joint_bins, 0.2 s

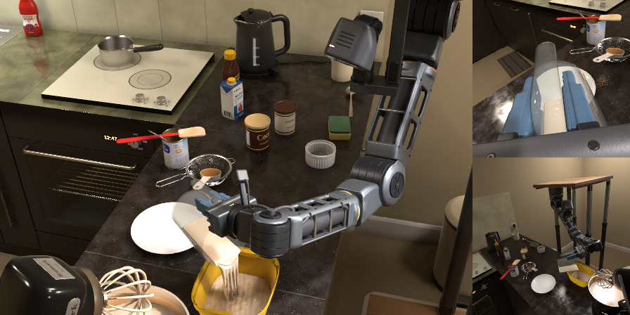R joints -81 41 21 70 -92 -102 -105, 701 463 1103, 76 -59 -27, -62 -79 0, 26. Torso joints 494. Camera 326 1401 1921, 26 -78 -57, -96 -29 -3

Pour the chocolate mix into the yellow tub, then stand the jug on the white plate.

128 128 123 121 118 126 132 0 128
